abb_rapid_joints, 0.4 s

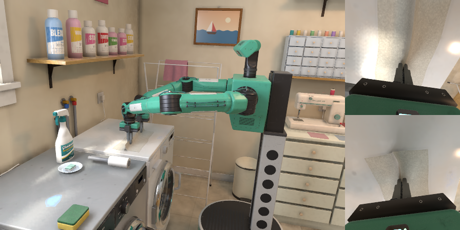R joints 90 0 -108 51 -79 76 138, 723 38 26, 1 0 -100, -100 -5 -1, 2. L joints 92 34 -108 73 96 -75 -48, 711 251 26, 0 0 -100, -100 -5 0, 2. Torso joints 619. Camera 148 1584 603, 22 -94 -27, -97 -24 4
T_ROB_R: MoveAbsJ [90.0,-0.4,-107.8,51.3,-79.3,75.5,137.6], vmax, fine, tool0;
T_ROB_R: g_MoveTo 2.4;
T_ROB_L: MoveAbsJ [92.1,33.7,-107.9,73.5,96.2,-74.5,-48.4], vmax, fine, tool0;
T_ROB_L: g_MoveTo 2.3;
Set_torso [619.2];

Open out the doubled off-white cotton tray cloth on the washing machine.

T_ROB_R: MoveAbsJ [93.6,0.1,-106.2,52.1,-77.9,78.6,137.5], vmax, fine, tool0;
T_ROB_R: g_MoveTo 4.6;
T_ROB_L: MoveAbsJ [96.4,34.1,-107.8,74.3,98.2,-77.3,-48.5], vmax, fine, tool0;
T_ROB_L: g_MoveTo 3.7;
Set_torso [618.2];
